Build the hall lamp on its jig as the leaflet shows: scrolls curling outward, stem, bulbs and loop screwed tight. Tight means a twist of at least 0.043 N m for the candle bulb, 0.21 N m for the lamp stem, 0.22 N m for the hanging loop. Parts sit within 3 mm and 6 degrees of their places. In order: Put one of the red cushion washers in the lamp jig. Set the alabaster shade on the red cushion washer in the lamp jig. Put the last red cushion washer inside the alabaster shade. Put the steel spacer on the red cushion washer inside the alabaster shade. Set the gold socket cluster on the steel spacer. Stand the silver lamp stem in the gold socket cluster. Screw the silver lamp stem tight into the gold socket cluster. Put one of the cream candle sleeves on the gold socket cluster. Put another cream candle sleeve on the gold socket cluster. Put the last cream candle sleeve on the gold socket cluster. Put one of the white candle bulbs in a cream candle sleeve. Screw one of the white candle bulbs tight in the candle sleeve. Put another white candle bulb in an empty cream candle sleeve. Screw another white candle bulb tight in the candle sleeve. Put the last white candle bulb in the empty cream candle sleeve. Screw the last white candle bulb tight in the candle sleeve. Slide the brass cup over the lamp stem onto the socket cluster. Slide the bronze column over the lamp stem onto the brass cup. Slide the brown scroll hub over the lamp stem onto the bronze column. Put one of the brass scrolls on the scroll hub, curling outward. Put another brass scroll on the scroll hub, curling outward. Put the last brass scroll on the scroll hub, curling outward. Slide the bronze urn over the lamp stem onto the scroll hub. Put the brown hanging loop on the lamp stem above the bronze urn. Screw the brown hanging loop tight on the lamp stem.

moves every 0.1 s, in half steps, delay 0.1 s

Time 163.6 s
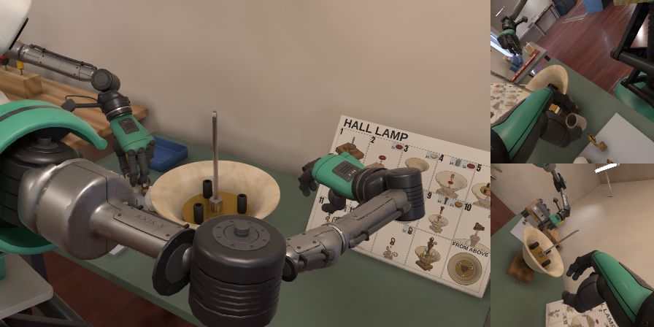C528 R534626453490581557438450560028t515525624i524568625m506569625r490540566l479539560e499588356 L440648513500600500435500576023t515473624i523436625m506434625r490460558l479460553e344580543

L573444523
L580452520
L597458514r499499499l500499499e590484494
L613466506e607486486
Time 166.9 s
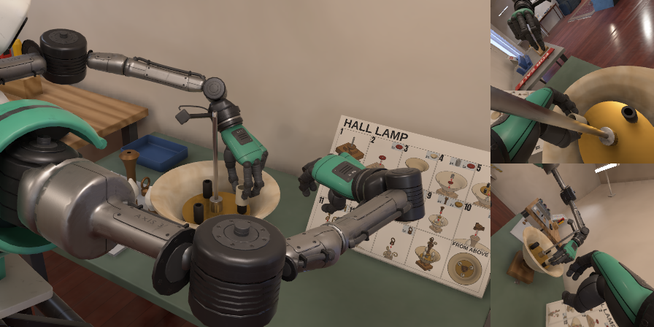C528 R534626453490581557438450560028t515525624i524568625m506569625r490540566l479539560e499588356 L500650499501600499435501576023t515473624i523436625m506434625r490457556l478458551e405585527

L503522503
hold
hold
L501500504502496499500t498489497
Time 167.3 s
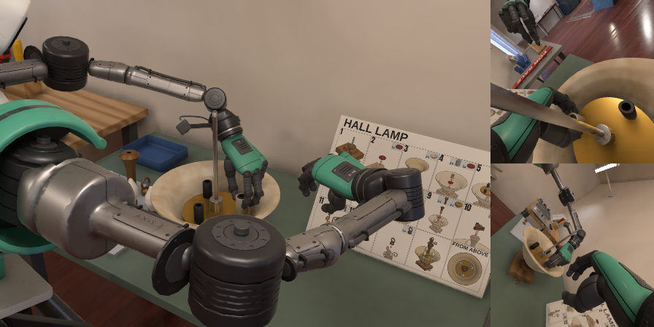C528 R534626453490581557438450560028t515525624i524568625m506569625r490540566l479539560e499588356 L500655499501600499435502576023t516473624i523436625m506435625r490457556l478458551e405588526

L501502504500494500500
L502502506500492500500
L503502507500492500500
hold
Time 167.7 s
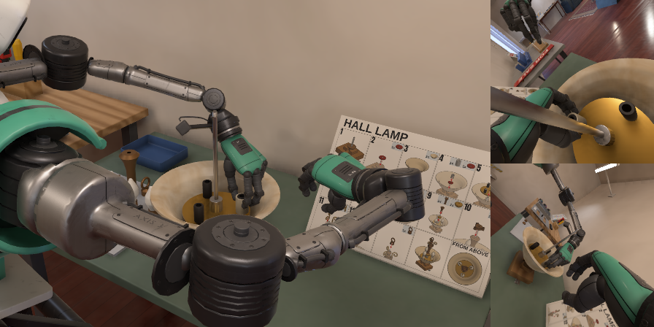C528 R534626453490581557438450560028t515525624i524568625m506569625r490540566l479539560e499588356 L500655499501600499432502573023t516473624i523436625m506435625r490457556l478458551e405588527

L502502506
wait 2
L502502506502496499500
L502502509502494499500e500490503
L502502509500492500500
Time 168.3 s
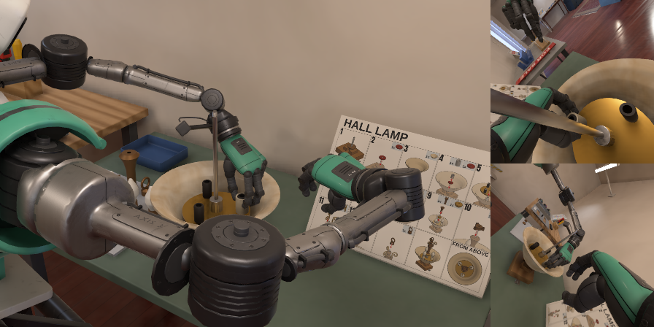C528 R534626453490581557438450560028t515525624i524568625m506569625r490540566l479539560e499588356 L500655499502600499430502571023t516473624i524435625m506435625r490457556l478458551e404587527

L502502509500492500500
L502502509
hold
hold
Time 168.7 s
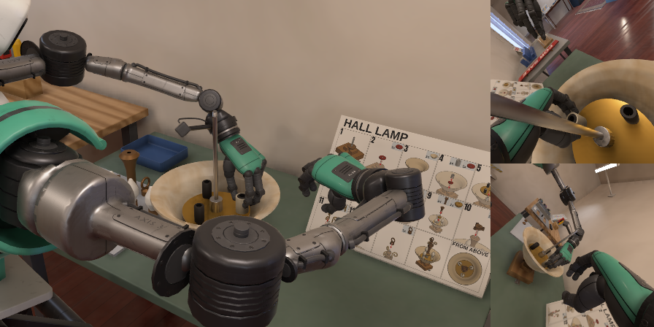C528 R534626453490581558438450560028t515525624i524568625m506569625r490540566l479539560e499588356 L500655500502600499427502568022t516472624i524435625m506435625r490457556l478458551e404586528

L502502509500498500500
L503502510500496500500
L503502510500494500500
L502502512503494500500
hold
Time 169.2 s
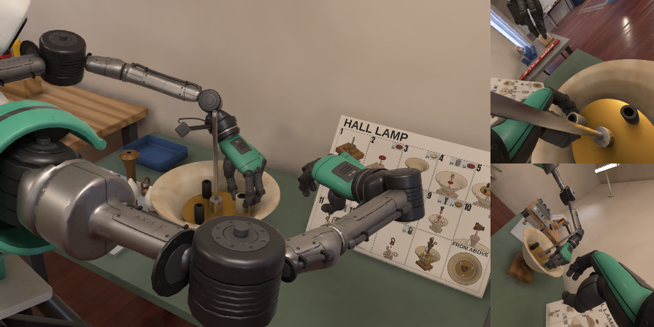C528 R534626453490581558438450560028t515525624i524568625m506569625r490540566l479539560e499588356 L500655500502600499426502567022t516472624i524435625m506435625r490457556l478458551e403586528

hold
L503502510
Lt497490498i499507498
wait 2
L503502510500498500500
L502502512500496500500
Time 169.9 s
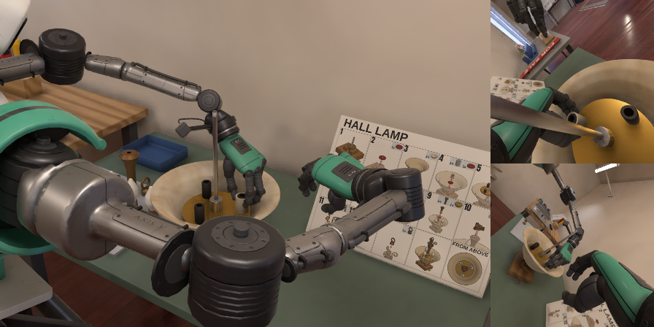C528 R534626453490581558438450560028t515525624i524568625m506569625r490540566l479539560e499588356 L500655500501600500425501566022t516472624i524435625m506435625r490457556l478458551e403585528

L503504513
L503504513502496499500
hold
hold
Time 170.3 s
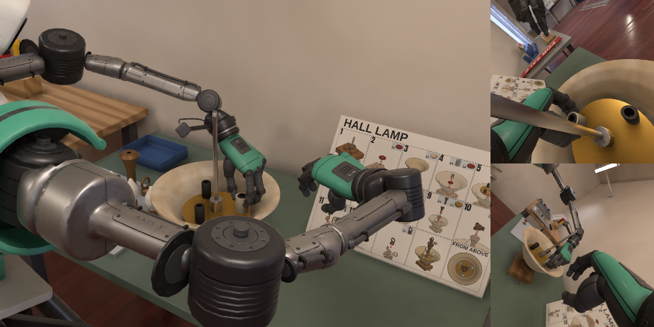C528 R534626453490581558438450560028t515525624i524568625m506569625r490540566l479539560e499588356 L500655500501600499424501565022t516472624i524435625m506435625r490457556l478458551e403585528

hold
L502504506500510500500
L504504502500522500500
L504504502
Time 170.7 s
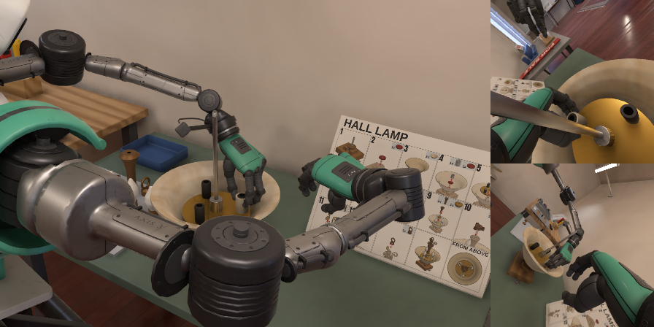C528 R534626453490581558437450560028t515525624i524568625m506569625r490540566l479539560e499588356 L500655500502600499427502568022t516472624i524435625m506435625r490457556l478458551e403586528

L504502502500506500500
L503502503
hold
Lt497492498i499505499m500504499
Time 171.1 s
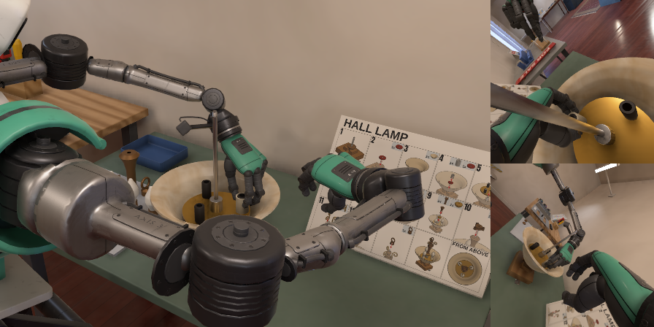C528 R534626453490581557437450560028t515525624i524568625m506569625r490540566l479539560e499588356 L500655500501600499431502572022t516473625i524435625m506435625r490457556l478458551e405588527

Lt499497500i500502500m500501500
L503500503t500501500i500499500m500499500
L501500504t500501500i500498500m500499500
L500498503t500502500i500498500m500498500
L498482501t500502500i500498500m500497500
L498460501t500505500i500495500m500494500r500501501l500501501
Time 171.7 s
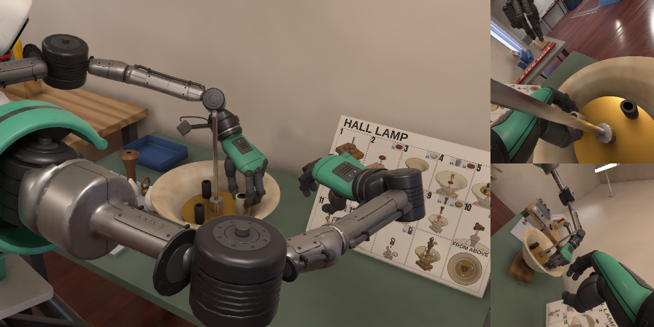C528 R534626454490581557438450560028t515525624i524568625m506569625r490540566l479539560e499588356 L501655500501600499430501572027t516475625i525432626m506433625r490457556l478458551e404588527

L489444512500496500500t499507500i499493500m500492500r500501502l500500503e484460513
L476438527500490500500r500502506l500501504
L455446549500486500500r500501504l501502506
L435460563500484500500r500503504
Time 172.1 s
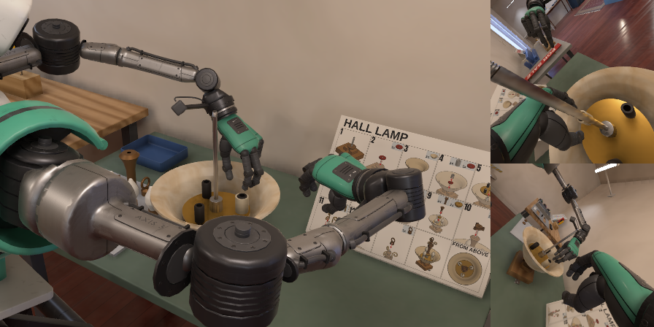C528 R535626453490581558438450560028t515525624i524568625m506569625r490540566l479539560e499588356 L497643504502600500427502568041t515481625i524426626m506425625r490459560l478459554e400580530

L416476568501484502500r500502503l500501502e410468545
L406488566500484503500r500501503l500500502e401472539
L403500561498484501500r500500502e398484533
L400510558498484501500r500500502e398494526
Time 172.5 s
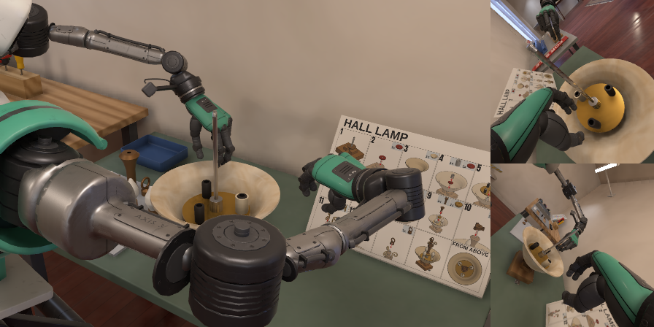C528 R534626454490581557438450560028t515525624i524568625m506569625r490540566l479539560e499588356 L479639519502600500419501559042t515482625i524425626m506425625r490461564l478460558e382574539

L398518555500486503500r500499502e399496518
L395524549500486503500
L394530544500486503500l501501501
L396532546500486503500
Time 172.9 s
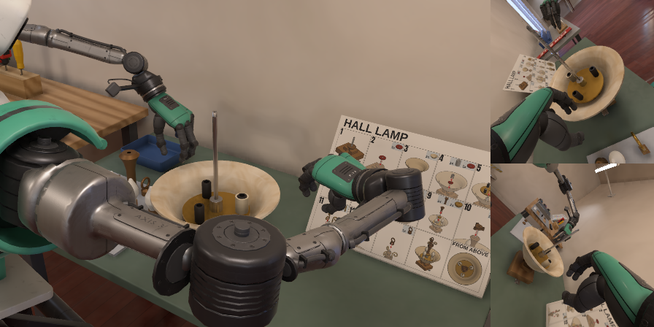C528 R534626453490581557438450560028t515525624i524568625m506569625r490540566l479539560e499588356 L457643530501600500413501549042t515482625i524425626m506425625r490460566l478460559e359573544

L395538542500486503500e399522489
L392544536500486503500e402520481
L393546533501486502500e400526473
L394548534500486500500
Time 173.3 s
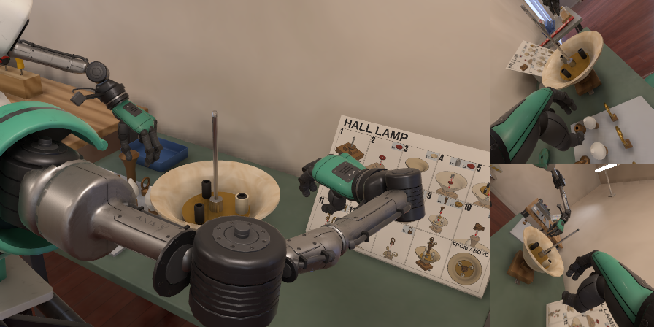C528 R534626454490581557438450560028t515525624i524568625m506569625r490540566l479539560e499588356 L435651538501600500408501540042t515482625i524425626m506425625r490460566l479461560e337578542

L394554532498486501500
L397552529500486503500
L401552531500486503500
L406556533500486503500
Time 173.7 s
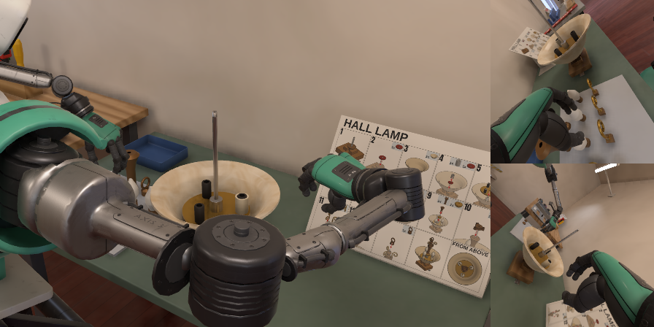C528 R534626454490581557438450560028t515525624i524568625m506569625r490540566l479539560e499588356 L412662545501600500404501530042t515482625i524425626m506425625r490460566l479461560e317585533

L411556533498488501500
L420552529500490500500
L440538521501492502500
L460524511
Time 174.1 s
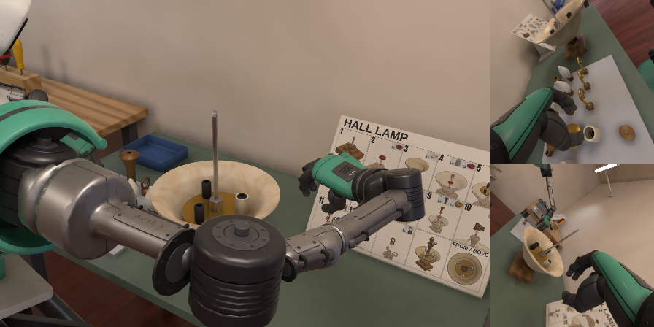C528 R534626453490581557438450560028t515525624i524568625m506569625r490540566l479539560e499588356 L394674552500600500402500521042t515482625i524425626m506425625r490460566l479461560e306589524

L480510504
L493504501500498500500
hold
hold
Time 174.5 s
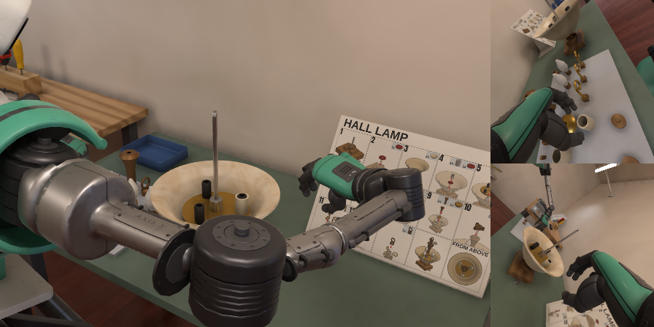C528 R534626453490581557438450560028t515525624i524568625m506569625r490540566l479539560e499588356 L390676553500600500402500519042t515482625i524425626m506425625r490460566l479461560e304589522

L498514494i500499500m500499500
L494530489
L494536489
L497532493
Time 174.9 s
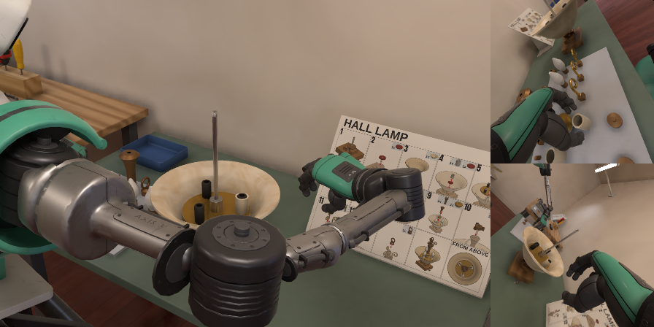C528 R534626453490581557438450560028t515525624i524568625m506569625r490540566l479539560e499588356 L390680551500600500402500519043t515482625i524424626m506424625r490460566l479461560e304589523

L499518496
hold
L500500500
hold
Lt500496500i500503500m500503500
Lt500494500i500506500m500505500
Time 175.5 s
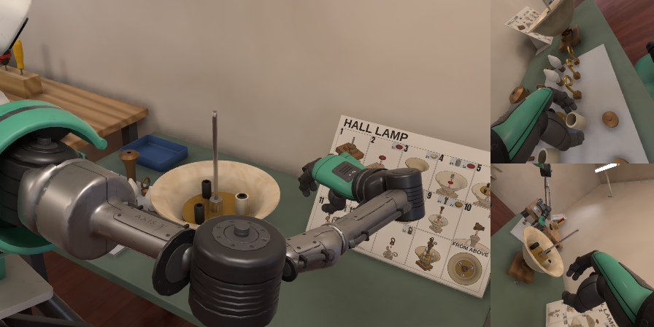C528 R534626453490581557438450560028t515525624i524568625m506569625r490540566l479539560e499588356 L389684550500600500402500519043t515482625i524424626m506424625r490460566l479461560e306589524

L500498500t500494500m500505500
Lt500494500i500506500m500505500
Lt500495500i500506500m500505500
Lt500495500i500506500m500505500
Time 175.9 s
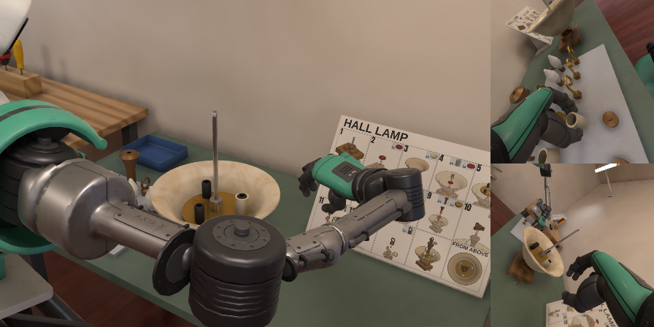C528 R534626453490581557438450560028t515525624i524568625m506569625r490540566l479539560e499588356 L389684551500600500402500519029t515475625i524431626m506430625r490460566l479461560e306589524

Lt500494500i500506500m500505500
Lt500498499i500502499m500501499
Lt500494498i500503499m500502499l500500499
Lt501489497i499504498m500504498r500500497l500500498
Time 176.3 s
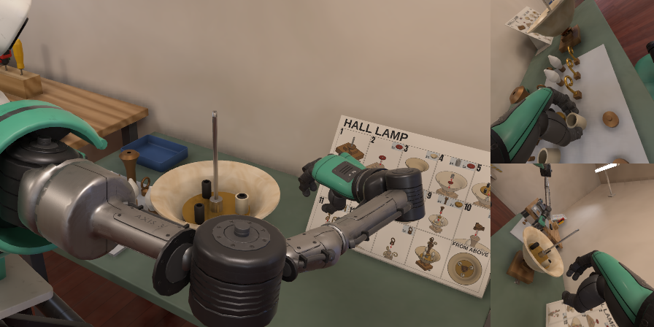C528 R534626453490581557438450560028t515525624i524568625m506569625r490540566l479539560e499588356 L389684551500600500402500519025t515474625i524435626m506433625r490460566l479461560e306589524

Lt501486496i499506498m500506498l501500497
Lr500500497
L499496498t501488497r500500497l501499497
L500480497r500500497
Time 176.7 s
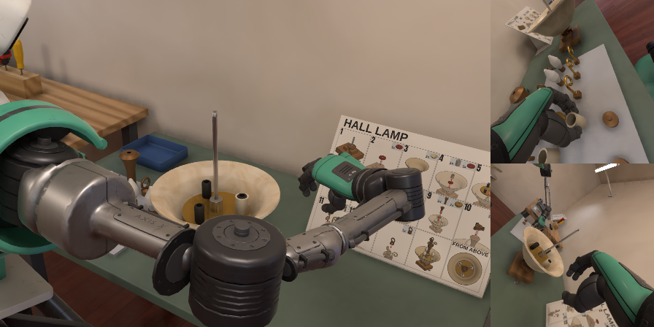C528 R534626453490581557438450560028t515525624i524568625m506569625r490540566l479539560e499588356 L389684550500600500402500519022t515472624i524435625m506433625r490460563l479461557e306589524

L507460497500498500500r500500497l500500498
L530440489500496500500r500500497l500500498
L553426483500494500500
L569428477500494500500r500499497l500499498
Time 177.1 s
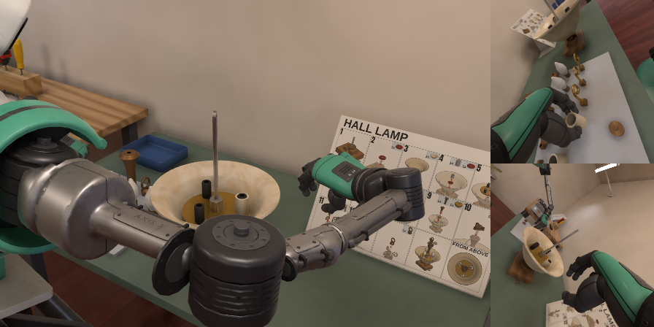C528 R534626453490581557438450560028t515525624i524568625m506569625r490540566l479539560e499588356 L394674549500600500402500517023t515472624i524435625m506433625r490460559l479461554e303589522

L577438471498494501500
L585442465498494501500
L592444461500492500500r499499499l500499499
L598448459500492500500
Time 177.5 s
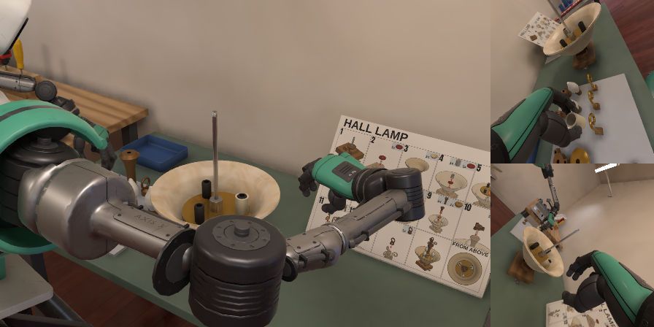C528 R534626454490581557438450560028t515525624i524568625m506569625r490540566l479539560e499588356 L411660542499600500401499513022t515472624i524435625m506433625r491459557l479460552e308588527

L600450458500492500500
L600448458500492500500r500498499l500499499
L601448459500492497500
L604450457500490497500
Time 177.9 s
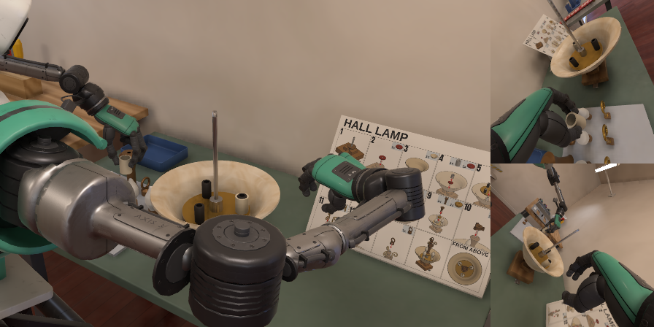C528 R534626454490581557438450560028t515525624i524568625m506569625r490540566l479539560e499588356 L432650533499600500400499507022t515472624i524435625m506433625r490458556l478458551e324584537

L604452454500490500500
L604456457500490500500
L603464462500490497500
L606470463500490497500e613478503
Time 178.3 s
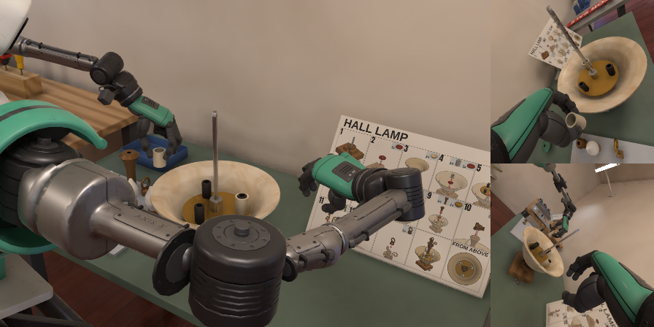C528 R534626453490581557438450560028t515525624i524568625m506569625r490540566l479539560e499588356 L455640524499600500400499500022t515472624i524435625m506433625r490457556l478458551e346580544

L608476462500490500500e614476495
L595498464502492499500
L574524471
L542538482
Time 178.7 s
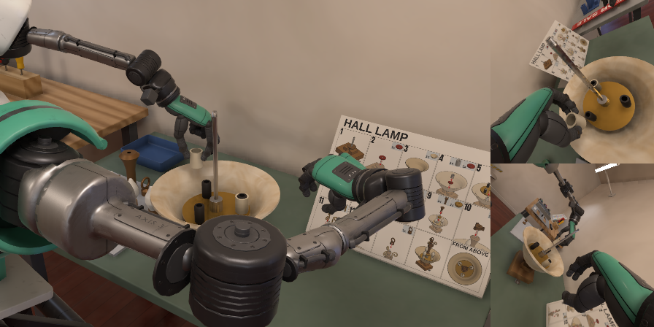C528 R534626453490581557438450560028t515525624i524568625m506569625r490540566l479539560e499588356 L476638516499600500400499494022t515472624i524435625m506433625r490457556l478458551e370576543

L518538493
L503524500
hold
hold
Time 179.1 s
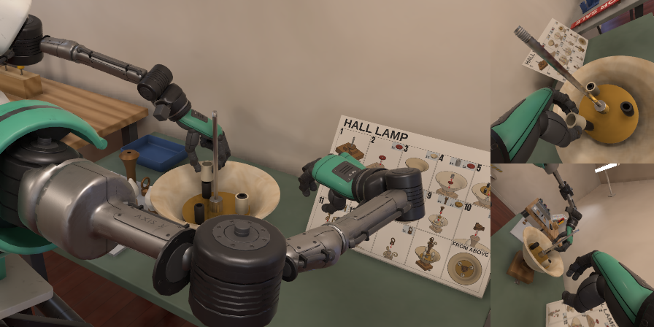C528 R534626454490581557438450560028t515525624i524568625m506569625r490540566l479539560e499588356 L480644515500600500400500494022t515472624i524435625m506433625r490457556l478458551e377580542

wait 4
L498500501
hold
Lt502489497
hold
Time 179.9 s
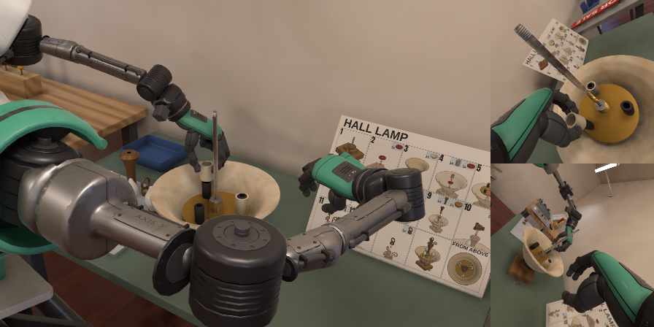C528 R534626453490581557438450560028t515525624i524568625m506569625r490540566l479539560e499588356 L480644515500600500400500494022t515472624i524435625m506433625r490457556l478458551e376580542

L500498500
L499500498
L498502494502498499500
L495506491503498497500
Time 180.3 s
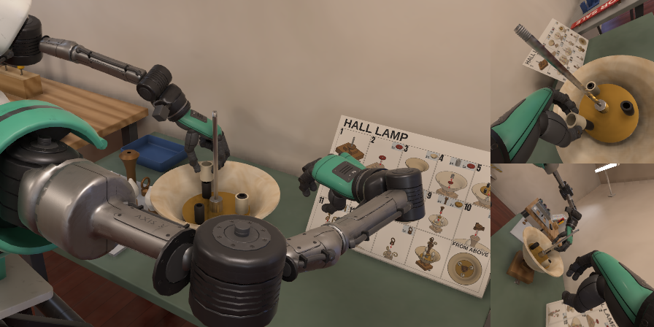C528 R534626453490581557438450560028t515525624i524568625m506569625r490540566l479539560e499588356 L480644515500600500400500494022t516472624i524435625m506433625r490457556l478458551e376580542

L496508495
L499510498
L499512498
L499510498
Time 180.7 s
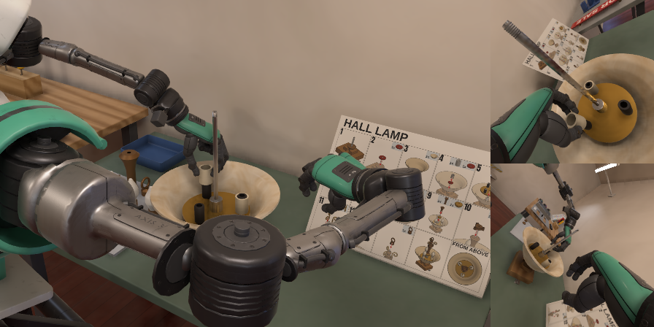C528 R534626453490581557438450560028t515525624i524568625m506569625r490540566l479539560e499588356 L479646514501600502400501493022t516472624i524435625m506433625r490457556l478458551e376581542

hold
hold
hold
L498516501
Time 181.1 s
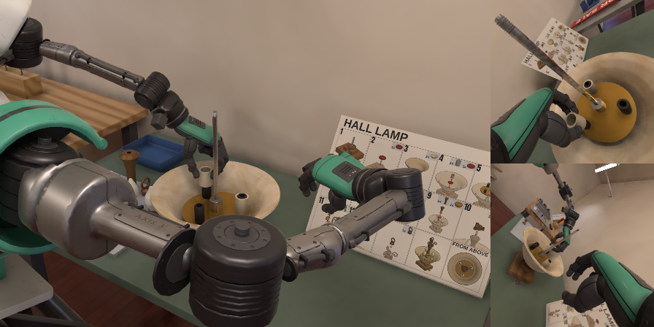C528 R534626453490581557438450560028t515525624i524568625m506569625r490540566l479539560e499588356 L479647514501600502400501493022t516472624i524435625m506433625r490457556l478458551e376581542

L497532500e504508499
L499538498
L500534497
L497522497
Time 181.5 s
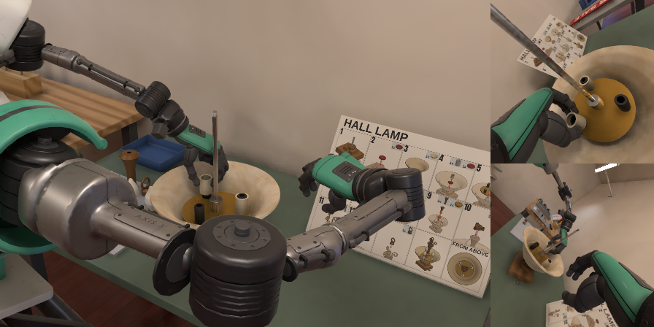C528 R534626453490581557438450560028t515525624i524568625m506569625r490540566l479539560e499588356 L479653514501600502400501493022t516472624i524435625m506433625r490457556l478458551e377583542

L499506498
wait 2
L499498498t500492498i499505499m500505498
L499496498t500497500i500502500m500502500
Lt500501500i500499500m500499500
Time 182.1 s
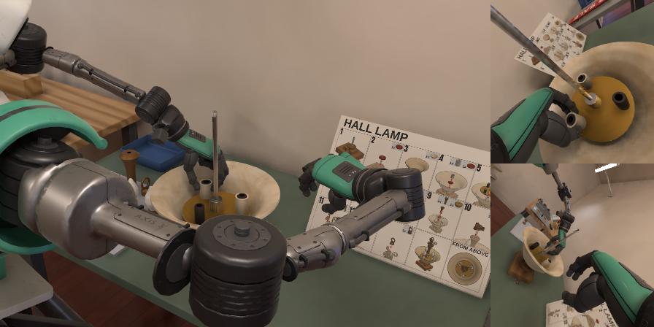C528 R534626454490581557438450560028t515525624i524568625m506569625r490540566l479539560e499588356 L479655513501600502400501493023t516472624i524435625m506433625r490457556l478458551e378584542

L500494500t500501500i500499500m500499500
L500478500t501502500i500498500m500498500
L497462503t501502500i500498500m500498500
L488450510t500506500i500494500m500495500r500501501l500501501
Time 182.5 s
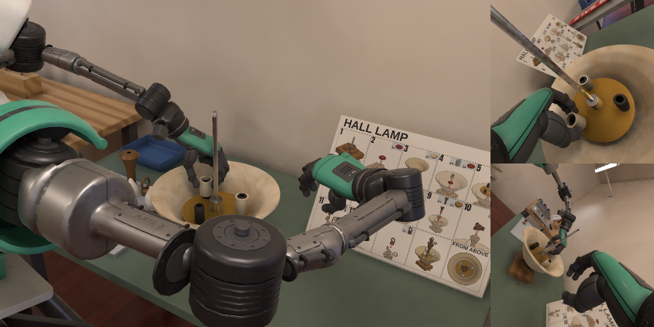C528 R534626453490581557438450560028t515525624i524568625m506569625r490540566l479539560e499588356 L479652513501600502400501493027t516474624i524433625m506431626r490457556l478458551e377584542

L472448520t499507500i500492500m500494500r500501502
L445456537500500497500t499506500r500502506l501502505e426478514
L418474548499502493500r500501504l501501503e399488512
L406494558498502491500l501501506
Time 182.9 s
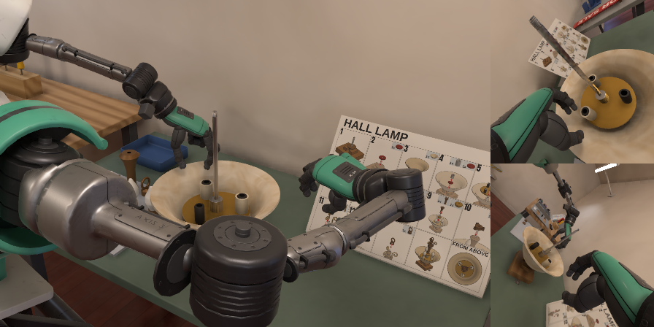C528 R535626453490581557438450560028t515525624i524568625m506569625r490540566l479539560e499588356 L471642519503600502400503493040t515480624i524425625m507425626r490459560l478460554e368579543

L401508562498500491500r500502503l500501504
L400522561499500493500r500502503l500501504
L403530558501500492500r500501503
L406536558501500492500r500500502
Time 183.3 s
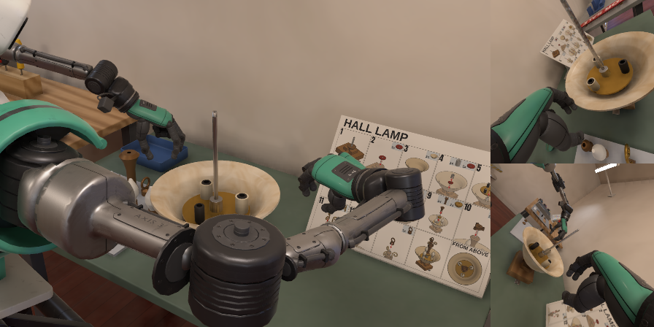C528 R534626454490581557438450560028t515525624i524568625m506569625r490540566l479539560e499588356 L450645532510599502401510493042t515481624i524425625m507424626r490461563l478461559e342582543

L407536560499500493500
L407540560499500493500r500499501
L407542560499500493500r500499501
L410542560499500493500
